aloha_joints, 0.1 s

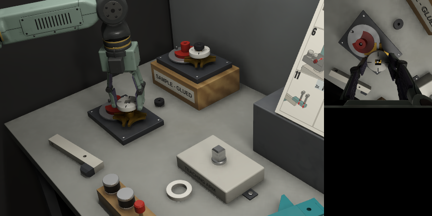R joints -61 101 86 104 78 92 -70, 713 68 78, 0 0 -100, 45 -89 0, 54. Torso joints 619. Base. Camera 12 -597 664, 66 52 -54, 57 -82 -10
[-1.062, 1.758, 1.496, 1.811, 1.368, 1.598, -1.223, 0.45, 0.619, 0.000, 0.000, 0.000]

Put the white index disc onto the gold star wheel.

[-1.064, 1.757, 1.497, 1.812, 1.369, 1.597, -1.221, 0.37, 0.619, 0.000, 0.000, 0.000]
